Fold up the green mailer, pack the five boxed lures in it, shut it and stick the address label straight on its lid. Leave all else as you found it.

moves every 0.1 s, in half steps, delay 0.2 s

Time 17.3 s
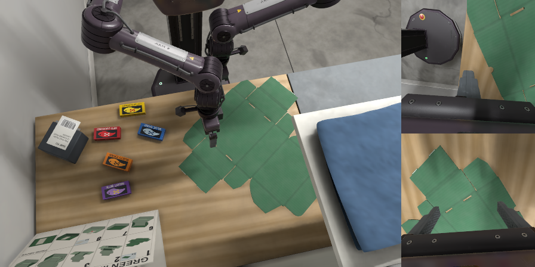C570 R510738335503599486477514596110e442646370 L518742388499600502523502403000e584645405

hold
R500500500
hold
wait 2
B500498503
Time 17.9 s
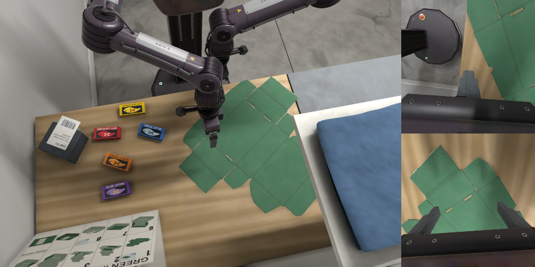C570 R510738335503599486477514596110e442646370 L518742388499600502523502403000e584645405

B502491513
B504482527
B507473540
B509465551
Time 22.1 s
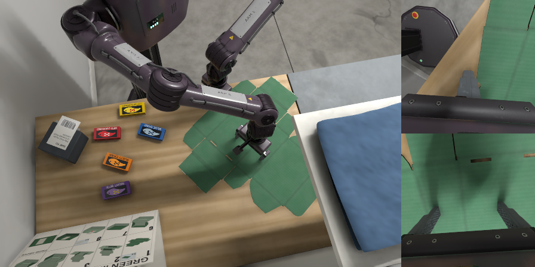C570 R549763327500600500430500571110e480665339 L518761379499600501570501429000e564656423

L503514499
L503514499
L502508496
L505504494
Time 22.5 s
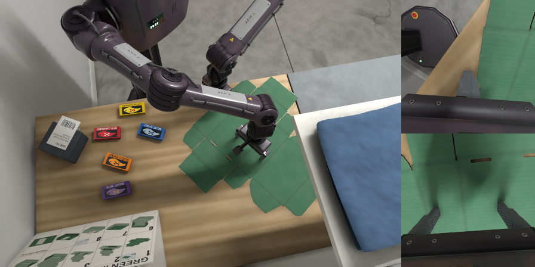C570 R549763327500600500430500571110e480665339 L518764379499600501570502429000e564657423

L510504489
L511506485500498500500
L511504485498498499500
L510500489495498496500
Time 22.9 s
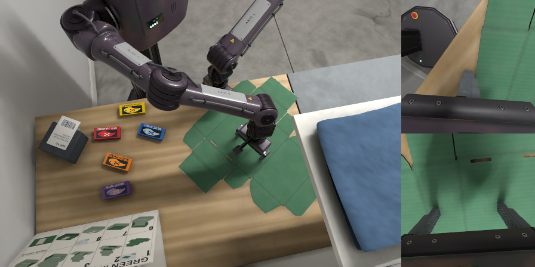C570 R549763327500600500430500571110e480666339 L519764378498600502570503429000e564658423

L505492494493500492500
L506486492488500488500
L506480492483500485500
L507476490480500482500
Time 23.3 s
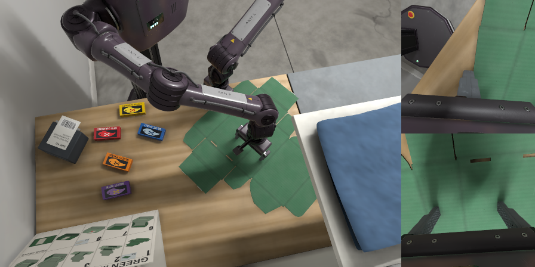C570 R549763327500600500430500571110e480666339 L520763377503600498571496429000e564657423

L510474489479500479500
L511474485479500479500e487476490
L513474482479498479500
L517472477478498481500
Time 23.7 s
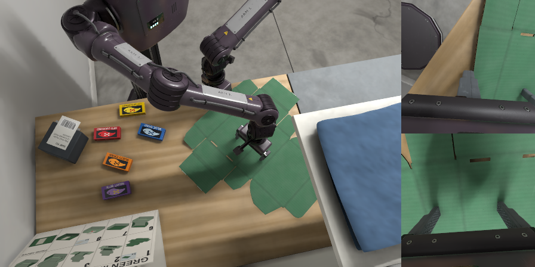C570 R549763327500600500430500571110e480666339 L522758376516597484568477431000e562653422

L518472475480500482500
L520474476484500483500
L518478480487500485500
L521482479486500487500
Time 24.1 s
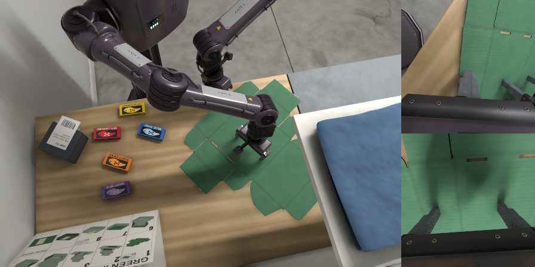C570 R549763327500600500430500571110e480666339 L526753371529591471565459436000e560649420

L525486476486500487500
L525490474491500491500
L525492474495500496500e502492505
L525496476503500504500
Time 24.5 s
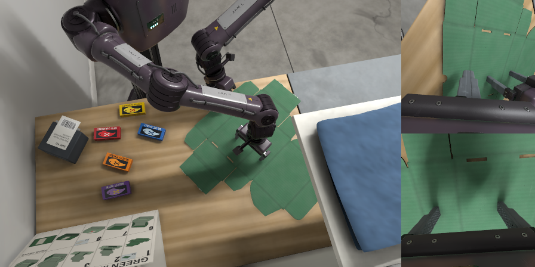C570 R549763327500600500430500571110e480666339 L531750366536586463561448440000e559648419

L522500477510500511500
L528506482509502522500
L535510488505502531500
L537512493501502536500
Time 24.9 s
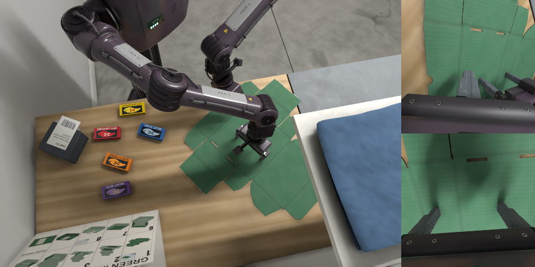C570 R549763327500600500430500571110e480665339 L537750361529590468565457437000e563647425

L532514498501504536500
R498512504 L524516500502504532500
L519516502502504528500
R498514504 L512510503500504518500
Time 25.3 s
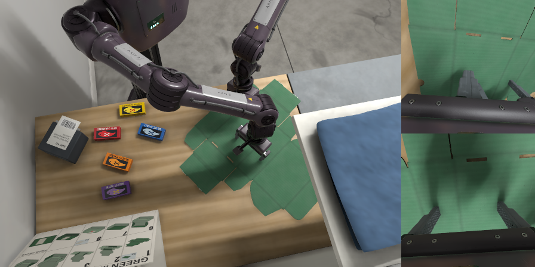C570 R549763327500600499430500571110e480665339 L544754360504595469572476435000e572652440

L504502506500502509500
L495488515
L487476527499498497500e503482521
L478476542497498492500e503480526
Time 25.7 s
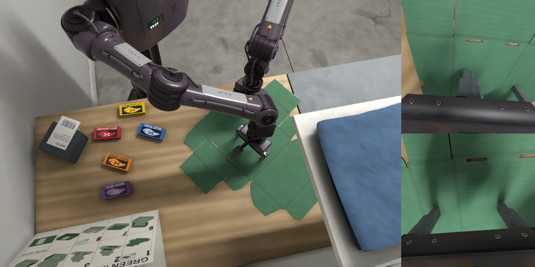C570 R549763327500600499430500571110e480666339 L545754362494595469573483433000e574654445

L473484556496496485500e503484526
L476502573499496479500e503492521
L488520585500496478500e504502520
L517528581501498479500
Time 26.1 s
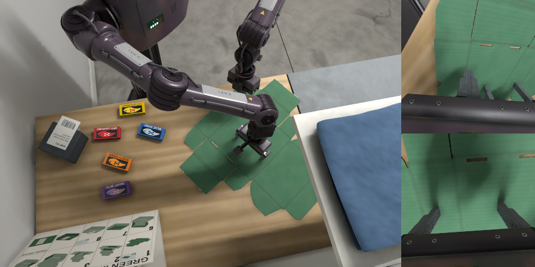C570 R549763327500600499430500571110e480666339 L540751374505594467572474436000e574650451

L544528570501498480500e513534557
L557526558500498487500e514556582
L555522546502500492500e507542579
L533512524e501518545
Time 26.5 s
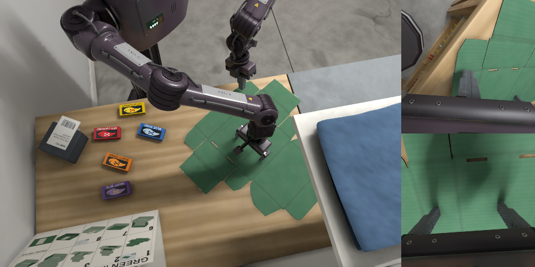C570 R549763327500600499430500571110e480666339 L548757390519593467569464437000e577657464

L509504504
L499500497
hold
hold
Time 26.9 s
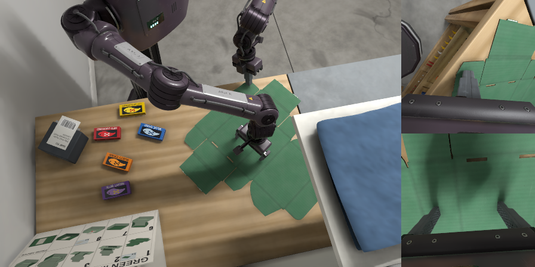C570 R549763327500600499430500571110e481666339 L553759393520592468568463437000e577659470

hold
hold
L499500497
hold
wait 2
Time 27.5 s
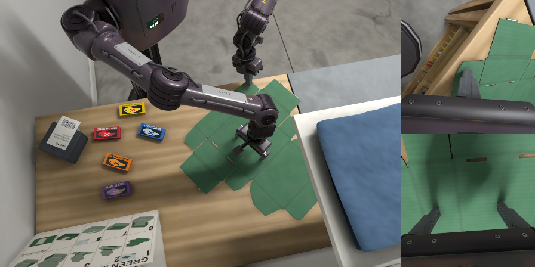C570 R549763327500600499430500571110e481666339 L553759393520592468568463437000e577659470

R498488504 L498472499
R496464503 L493450497
R494446495496502494500 L469462490507500503500
R488450492494506493500 L442486477515502510500
R494490490499504497500 L424504464523502513500e491484380
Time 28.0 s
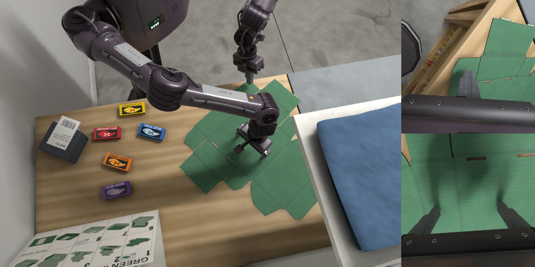C570 R550758327500600499430501571110e478661336 L552753392520593468568464437000e577656467

R504532491503502504500 L415514460526502515500e479492368
R509538495503500504500 L415518460525504517500e472504382
R506524501502500501500 L419520466525504517500
R499516502 L425518471522502515500
